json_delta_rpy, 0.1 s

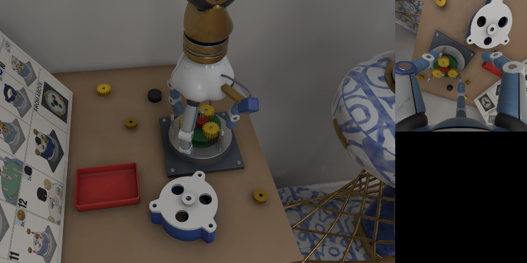R 483 18 129, 0 0 -100, 100 4 0, 90, tips 0 -55 146, 45 26 147, -45 26 147. Base. Camera 568 404 565, -14 -64 -75, -99 16 5

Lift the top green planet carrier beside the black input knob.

{"arm": {"position": {"x": -4.5, "y": -16.7, "z": -2.8}, "grip": 0.59, "thumb": {"thumb_x": 0.0, "thumb_y": 1.4, "thumb_z": -0.3}, "index": {"index_x": -2.1, "index_y": -1.6, "index_z": -0.5}, "middle": {"middle_x": 2.5, "middle_y": -1.4, "middle_z": -0.5}}}
